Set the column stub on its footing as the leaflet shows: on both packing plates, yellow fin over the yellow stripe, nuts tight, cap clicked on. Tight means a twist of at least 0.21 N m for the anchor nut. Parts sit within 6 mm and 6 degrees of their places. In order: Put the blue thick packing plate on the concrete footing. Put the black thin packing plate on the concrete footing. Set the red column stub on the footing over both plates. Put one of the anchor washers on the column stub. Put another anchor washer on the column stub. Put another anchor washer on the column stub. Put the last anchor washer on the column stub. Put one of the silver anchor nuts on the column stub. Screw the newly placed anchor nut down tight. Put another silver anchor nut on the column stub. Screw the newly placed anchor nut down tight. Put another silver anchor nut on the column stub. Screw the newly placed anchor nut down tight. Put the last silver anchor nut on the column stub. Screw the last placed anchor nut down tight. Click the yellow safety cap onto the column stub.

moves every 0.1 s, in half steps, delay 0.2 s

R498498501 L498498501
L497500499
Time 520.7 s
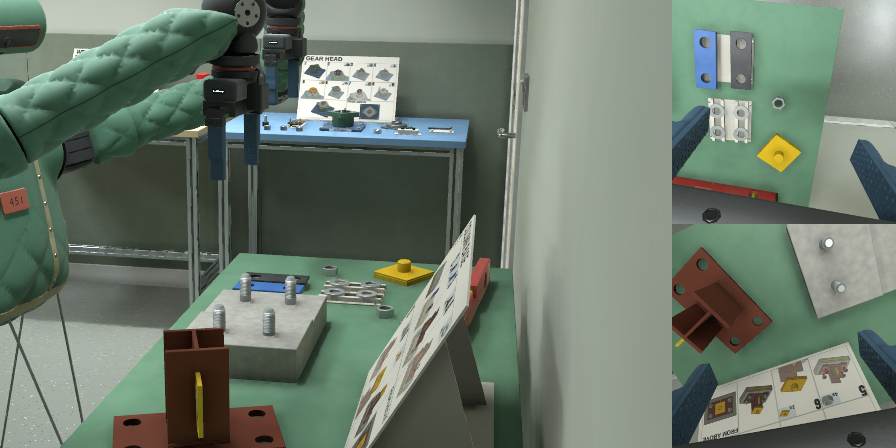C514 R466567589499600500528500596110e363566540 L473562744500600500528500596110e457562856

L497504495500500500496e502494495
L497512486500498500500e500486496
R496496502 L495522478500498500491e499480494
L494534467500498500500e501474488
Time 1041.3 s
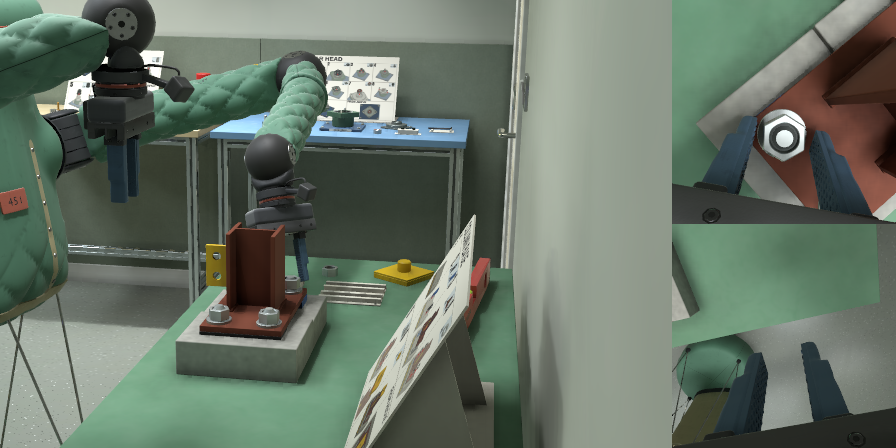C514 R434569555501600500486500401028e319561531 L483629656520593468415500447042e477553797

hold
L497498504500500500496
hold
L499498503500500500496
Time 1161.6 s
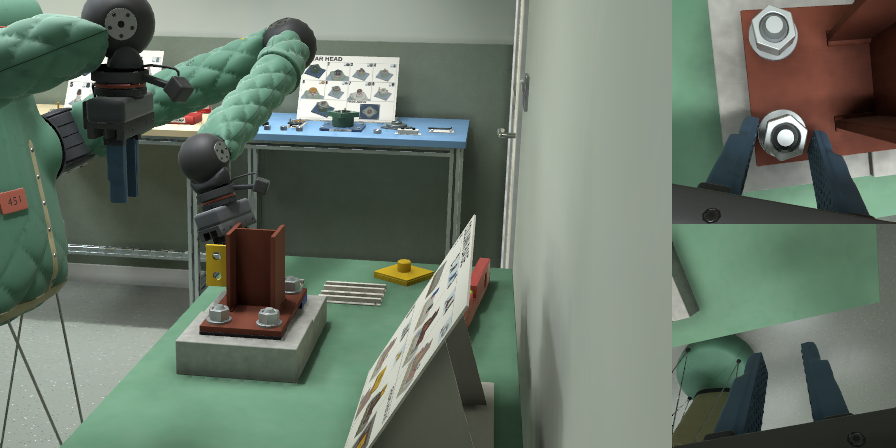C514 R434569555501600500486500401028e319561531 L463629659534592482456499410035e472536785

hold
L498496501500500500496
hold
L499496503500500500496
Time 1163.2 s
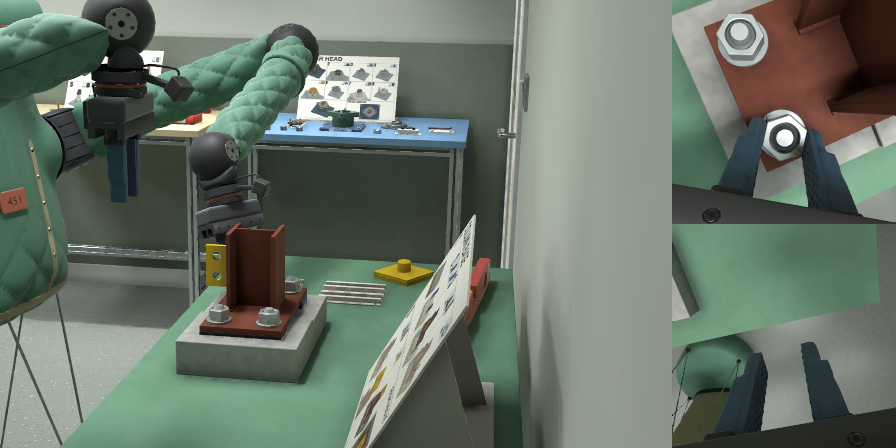C514 R434569555501600500486500401028e319561531 L463629659526592472428499430029e473540792

L499498503499540498500
L499498503501538497500
L499498503501540497500
L498498501500540500500
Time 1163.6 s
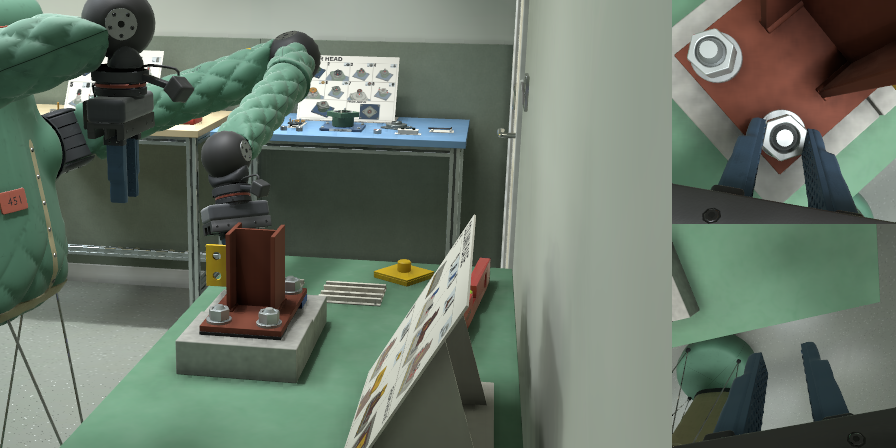C514 R434569555501600500486500401028e319561531 L463629659516592466411499455029e474544798

L498498501500540500500e509528504
L498500501499542498500
L498500501499540498500
L497500504499540498500
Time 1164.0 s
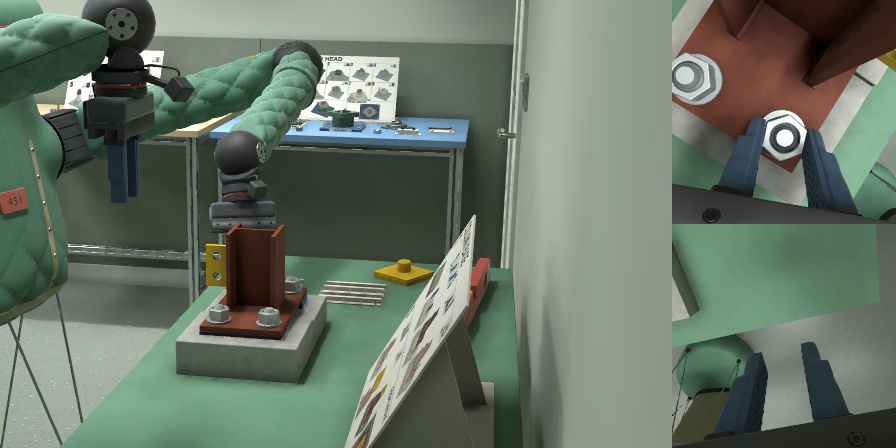C514 R434569555501600500486500401028e319561531 L463629658506593462401499483029e475549801

L497500504499540498500
L499500503499540498500
L499500503499542498500
L499500503499542498500e509530487
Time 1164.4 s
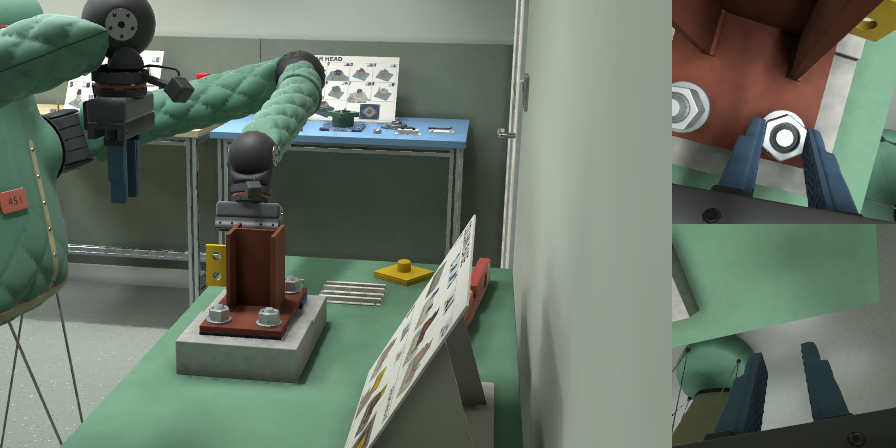C514 R434570555501600500486500401028e319561531 L463629658493592462401499516029e477557804

L499500503501540497500
L499500503501540497500
L497500504499540498500
L497500504500540500500
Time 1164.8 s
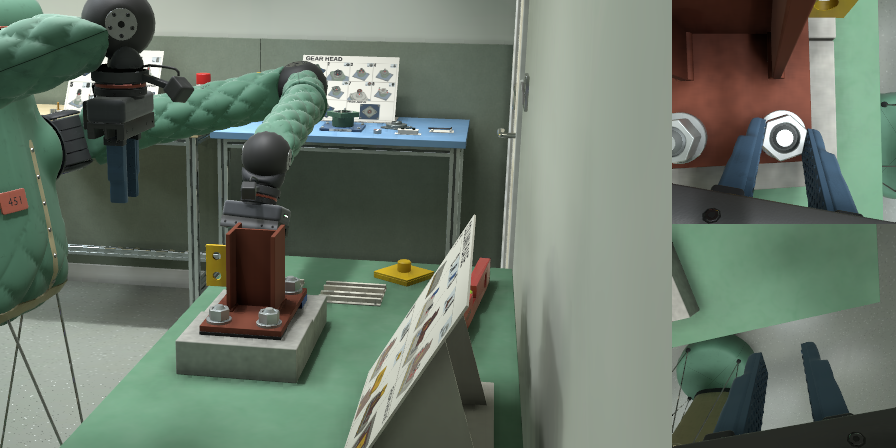C514 R434570555501600500486500401028e319561531 L462629658484592465409500541029e478560803

L497500504500542500500
L496500502499542498500
L498500501499540498500
L498500501499538498500e507516470
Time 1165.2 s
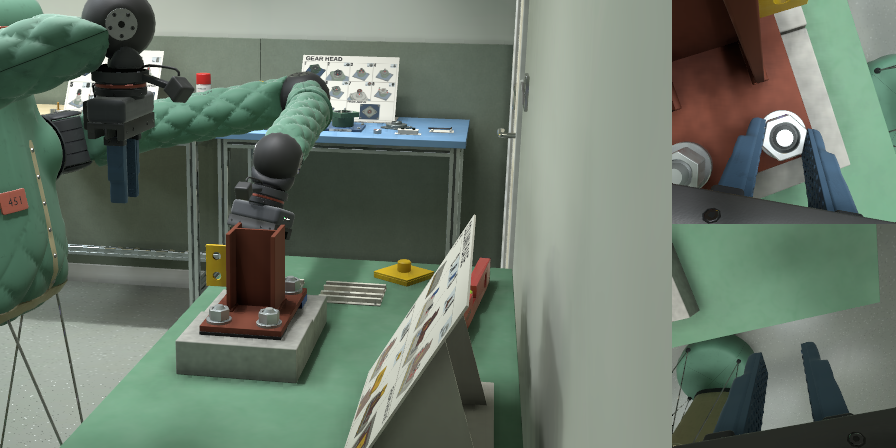C514 R434570555501600500486500401028e319561531 L462629658474592472425500566029e480566801

L498500501499524498500
hold
hold
hold
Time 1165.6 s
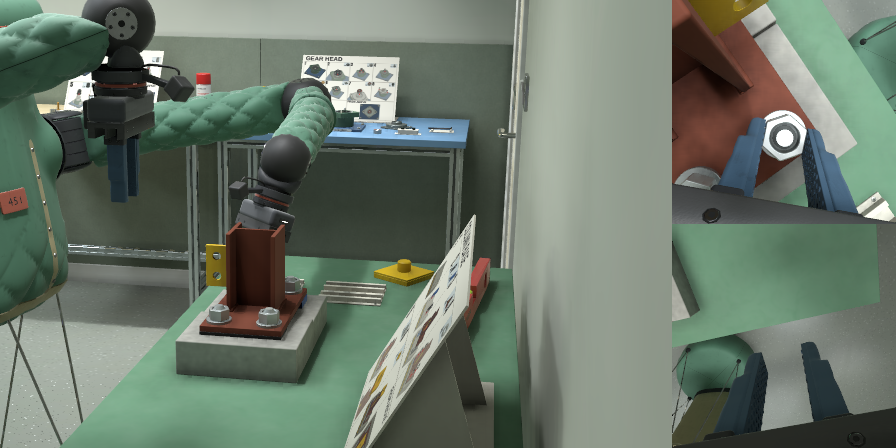C514 R434569555501600500486500401028e319561531 L462629658469593479444500583029e481569797

L499500503500500500515
L499500503500500500513
hold
hold
L496496502499492498500
